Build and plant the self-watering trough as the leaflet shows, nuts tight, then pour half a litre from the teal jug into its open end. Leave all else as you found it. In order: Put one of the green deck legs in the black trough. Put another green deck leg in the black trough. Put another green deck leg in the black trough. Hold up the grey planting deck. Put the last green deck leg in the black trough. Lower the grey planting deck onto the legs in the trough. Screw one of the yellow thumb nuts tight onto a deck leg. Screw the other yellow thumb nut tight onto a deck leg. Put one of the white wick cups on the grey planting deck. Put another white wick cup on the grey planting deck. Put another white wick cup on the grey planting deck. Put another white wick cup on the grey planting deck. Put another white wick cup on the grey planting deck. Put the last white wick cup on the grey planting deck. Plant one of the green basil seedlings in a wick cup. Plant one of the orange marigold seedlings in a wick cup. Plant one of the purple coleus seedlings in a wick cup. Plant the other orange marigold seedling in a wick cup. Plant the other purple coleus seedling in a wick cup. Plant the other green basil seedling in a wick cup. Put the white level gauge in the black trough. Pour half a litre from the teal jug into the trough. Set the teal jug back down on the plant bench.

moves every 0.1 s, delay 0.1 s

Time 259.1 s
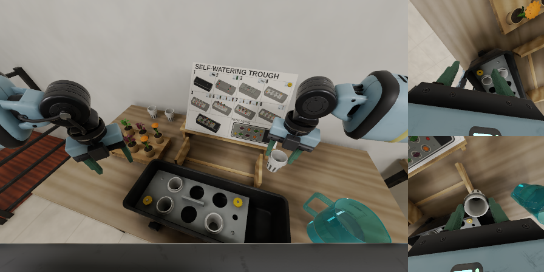C545 R560598317500600501588500452056e628539277 L437596308500600500587500549073e373530267 E500546

R458501481499508501500
R457500482500509501500
R456500482500509500500e469495522
R456501481500508500500
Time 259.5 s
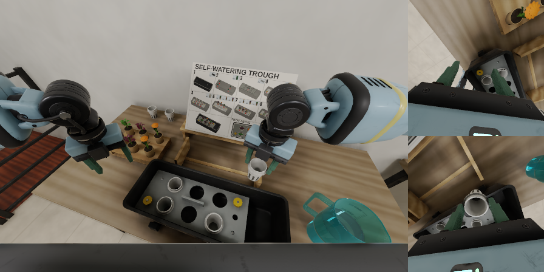C545 R542598308500600501581500441056e618539286 L437596308500600500587500549073e373530267 E500546

R456501480500508501500
R459504480499508501500
R463506484500507500500e466500517
R470512487500506500500
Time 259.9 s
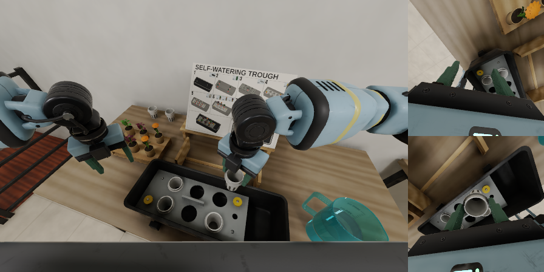C545 R524600301500600500573500432056e602539296 L437597309500600500587500549073e373531267 E500546

R481519492500504500500
R492523496
R498522499
R500516499500500501500
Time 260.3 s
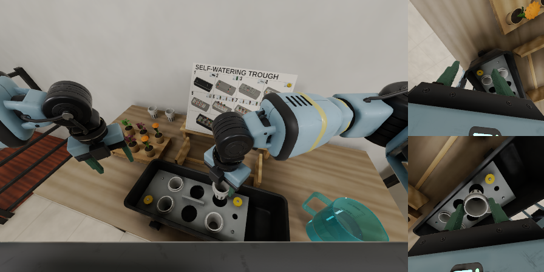C545 R517608298501600500570499429056e593542300 L437597309500600500587500549073e373531267 E500546

R501509499
hold
R500500500
hold
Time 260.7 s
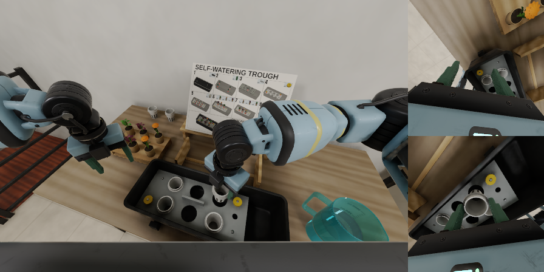C545 R517612298500600500570500429056e593545300 L437597309500600500587499549073e373531267 E500546

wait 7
R501508500
R501515500
R501519500e498508501
R500519500
